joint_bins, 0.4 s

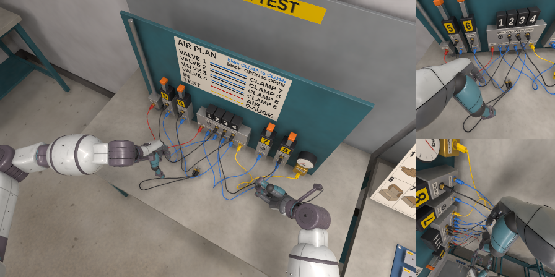R joints 90 57 -52 85 116 -71 118, 827 -262 975, 20 98 -3, 0 -3 -100, 8, tips 24 38 133, 26 78 135, 9 54 93. L joints 105 47 -72 115 60 -82 93, 731 96 936, -10 -39 -92, -92 -33 23, 53, tips 21 -8 153, 21 -108 154, 8 -54 93. Torso joints 374. Base. Camera 467 -288 1949, 40 25 -88, 48 -87 -3

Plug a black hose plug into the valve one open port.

128 128 128 128 128 128 128 17 128 128 128 128 128 128 128 128 128 123 143 124 137 128 159 79 113 128 128 128 128 128 128 128 128 128 128 128 128 128
